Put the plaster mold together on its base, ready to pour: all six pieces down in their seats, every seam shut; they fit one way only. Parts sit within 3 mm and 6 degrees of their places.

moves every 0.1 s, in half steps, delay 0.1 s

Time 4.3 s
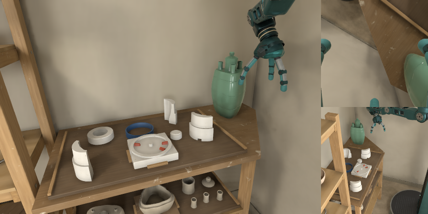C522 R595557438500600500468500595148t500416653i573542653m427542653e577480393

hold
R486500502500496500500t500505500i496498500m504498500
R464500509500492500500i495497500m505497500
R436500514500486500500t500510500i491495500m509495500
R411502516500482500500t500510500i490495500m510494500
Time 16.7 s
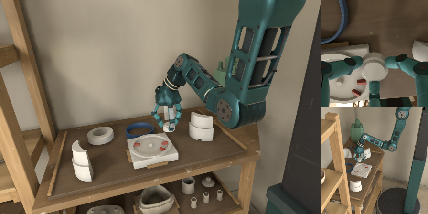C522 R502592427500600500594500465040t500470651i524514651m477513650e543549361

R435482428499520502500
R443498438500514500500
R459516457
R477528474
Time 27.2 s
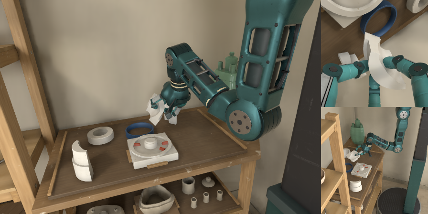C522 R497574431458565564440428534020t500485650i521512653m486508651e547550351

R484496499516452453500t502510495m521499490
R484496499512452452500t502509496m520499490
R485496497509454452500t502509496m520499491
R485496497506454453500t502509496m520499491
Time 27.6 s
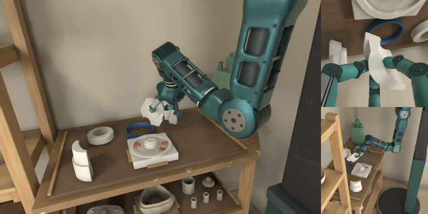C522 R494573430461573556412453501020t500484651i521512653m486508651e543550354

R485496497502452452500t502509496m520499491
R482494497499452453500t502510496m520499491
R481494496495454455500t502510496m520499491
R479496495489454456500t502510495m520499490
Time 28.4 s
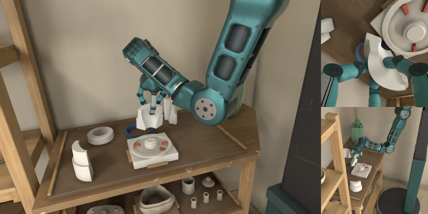C522 R486573428487596526422507437020t500485651i521512653m486508651e529546364

R480496493474444475500t502509495m520500491
R480496493475440480500t502509495m520500491
R481496492479438485500t502509495m520500491
R481496489485434490500t502509496m520500491
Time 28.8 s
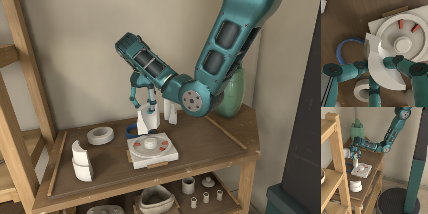C522 R482573426499600505456504410020t500484651i521512652m486508651e522543369

R477498484487432494500t502509496m520500491
R473500479490434498500t502509496m520500491
R467504467493448500500t502509495m520500491
R465510456496464499500t502509495m520500491
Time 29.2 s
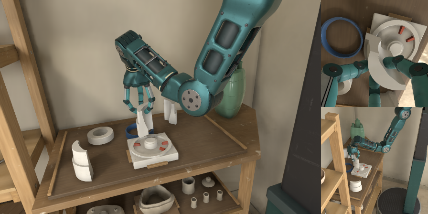C522 R477573422504600497503497400020t500484651i521512652m486508651e522543370

R473514459497482500500t502509496m520500491
R486518468499494502500t502509496m520500491
R495512482t502509496m520500491
Rt502509496m520500491
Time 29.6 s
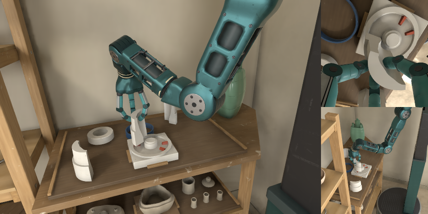C522 R472576414504600496515495401020t500484651i521512652m486508651e522544366

R500498500t502509496m520500491
Rt502509496m520500491
R500500500498500499500t502509495m520500491
R506502499t502509495m520500491
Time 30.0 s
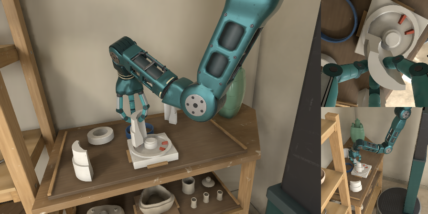C522 R472576414504600496515495401020t500484651i521512652m486508651e523544365

R510504500499502502500t502509495m520500491
R510510500498502503500t502509496m520500491
R509514501t502509496m520500491
R506516502499500502500t502509496m520500491
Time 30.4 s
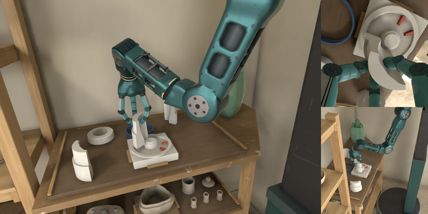C522 R474578414503600494514494401020t500484650i521512652m486508651e524545365

R502514501t502509496m520500491
R500512500t502509496m520500491
R500510497t502509496m520500491
Rt502509495m520500491
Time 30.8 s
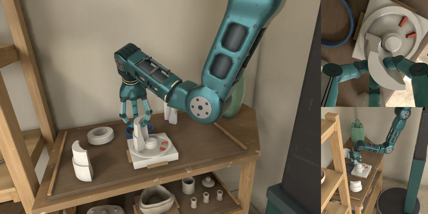C522 R474582414502600494514494401020t500484651i521512652m486508651e526546364

R501500498t502509495m520500491
Rt502509495m520500491
Rt502509496m520500491
Rt502509496m520500491
R502500501t502509496m520500491
R503502500t501507497i477487487m513496494
Rt500502499i492495496m505500498
Rt500499500i501500500m499500500
R502502501t500499500m499501500
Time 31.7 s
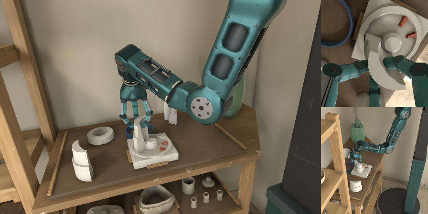C522 R474582414502600494514494401021t500484651i522512652m486508651e526546364

Rt500498500i501500500m498501500
Rt500497500i501501500m498501500
Rt500492500i504502499m493504500
Rt500488501i507504500m488507501
Ri505503500
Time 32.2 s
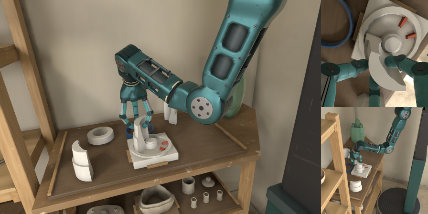C522 R475582414503600494514493401028t500480651i524514653m483510651e526546364

Rt500494501i501501500m494504501
R500496500t500498501i498499500
R500476503t500499501
R505452513500502500500t500499500
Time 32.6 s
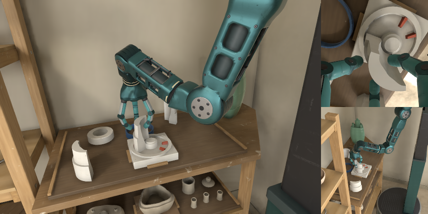C522 R475582414502600494514494401046t500470652i528516652m473515652e526546364

R518438537502510501500t500499500
R535436558506522502500t500498500i501500500m499501500
R540452565510542502500
R539472559514558505500
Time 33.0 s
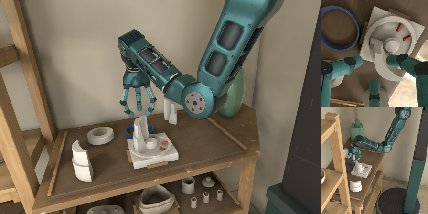C522 R478571421501600496506496400045t500469652i527516652m473516652e523544369

R534486553517566507500
R532494549518568510500t500499500i501501500m499501500
R530496548515568513500
R530496548514568515500t500499500
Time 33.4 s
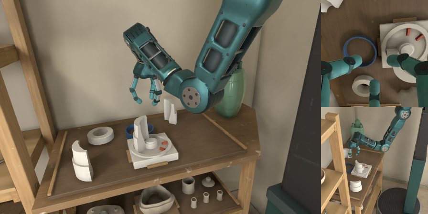C522 R486567433496600507461505408048t500468652i528516653m472516652e523542373

R529500549515566517500
R530502548515564520500t500499500i501501500
R530502548517562524500m499500500
R530502548519560528500t500499500
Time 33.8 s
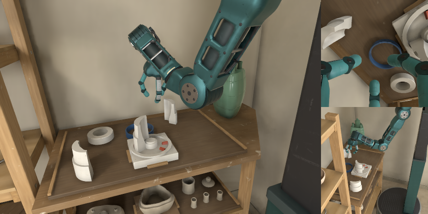C522 R492566444489597521422505438050t500467652i529517653m471517652e523541377

R531506546520558531500
R533510547518556534500t500499500m499501500
R533510547515554537500i501500500
R531512546513552541500t500499500
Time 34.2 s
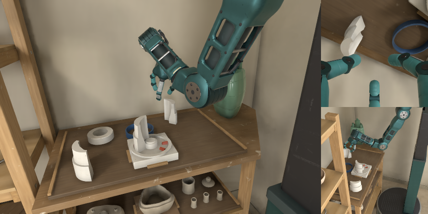C522 R498567455481589540403490476052t500466652i530517653m471517652e527542379

R531512546507554542500
R533512547503554541500t500499500i501501500m499501500
R532514552492552533500
R529520552480548525500
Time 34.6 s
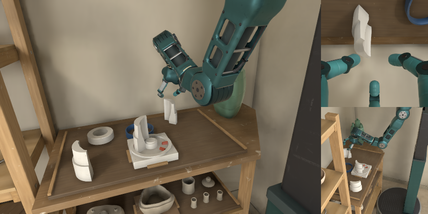C522 R505570465475580555408462513053t500465652i530517653m470518652e531542382

R522522542481534516500
R514524525488516506500
R508516510494506501500
hold
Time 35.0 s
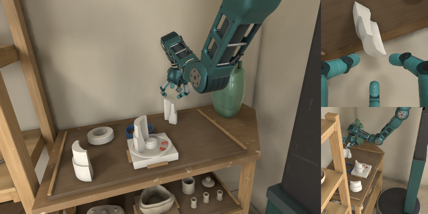C522 R509574473477583552420454539055t500464652i531518653m469518652e532536392

hold
hold
R499512502491502499500
R498524503482506497500
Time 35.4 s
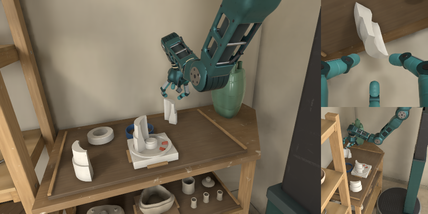C522 R510575474478583551421454541055t500464652i531518653m469518652e531536392

R497536505471510492500
R497542505465512490500t500502500i498499500m502499500
R499542502476510493500t500504499i495497498m505497498
R501540498t500502500i498499500m502499500
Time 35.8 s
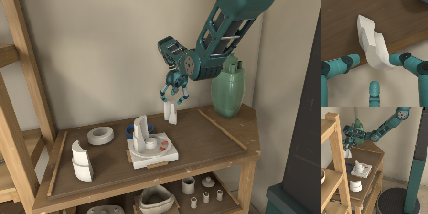C522 R509583474485592535422467554055t500464652i531518653m469518652e528528402

R501534496t500504500i496498500m504498500
R500522497500500500500t500504501
R500512500t500504500i496498500m504498500
R499504502t500505500i496498500m504498500
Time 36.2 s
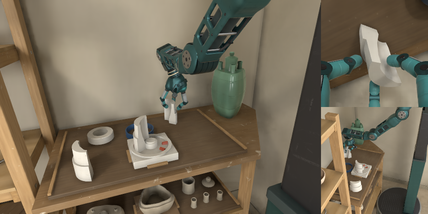C522 R510590474487594532423470557045t500469652i527515652m473516652e527526404

Rt500505500i496498500m504498500
Rt500505500i496498500m504498500
Rt500505500i496498500m504498500
Rt500505500i496498500m504498500
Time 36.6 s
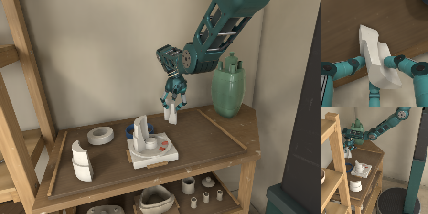C522 R509590474487594532423470556035t500475652i523513652m477513652e527526404

Rt500502500i496498500m504498500
Rt500499500i500500499m504498500
Rt500502499i499499499m501500500
Rt500510496i490494495m508495496
R498498499t500517493i481489491m516491491
